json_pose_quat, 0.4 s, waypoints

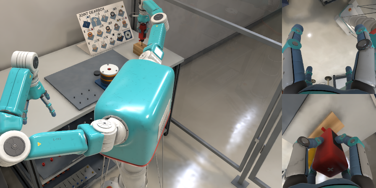R 254 -816 1041, -1 -2 -100, -45 -89 2, 35, tips 0 -23 122, 25 0 123, 0 25 123, -23 0 122. L 321 270 1201, 0 0 -100, 0 -100 0, 126, tips 0 73 123, 73 0 123, 0 -73 123, -73 0 123. Base. Camera -266 888 1947, 21 -74 -64, -94 -33 6
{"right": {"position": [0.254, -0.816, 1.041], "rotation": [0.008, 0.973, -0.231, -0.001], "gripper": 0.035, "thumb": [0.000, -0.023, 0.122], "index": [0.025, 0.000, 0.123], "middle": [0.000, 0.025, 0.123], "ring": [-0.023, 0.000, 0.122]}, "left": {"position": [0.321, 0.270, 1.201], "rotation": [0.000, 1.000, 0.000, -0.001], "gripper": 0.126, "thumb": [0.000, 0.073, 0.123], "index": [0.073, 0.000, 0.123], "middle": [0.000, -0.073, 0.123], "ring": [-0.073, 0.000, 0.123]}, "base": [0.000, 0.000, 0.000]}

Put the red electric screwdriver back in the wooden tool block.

{"right": {"position": [0.254, -0.816, 1.035], "rotation": [0.001, 0.973, -0.230, -0.002], "gripper": 0.021, "thumb": [0.000, 0.006, 0.103], "index": [-0.015, 0.000, 0.093], "middle": [0.004, -0.017, 0.092], "ring": [0.015, 0.000, 0.094]}, "left": {"position": [0.322, 0.270, 1.202]}, "base": [0.000, 0.000, -0.001]}
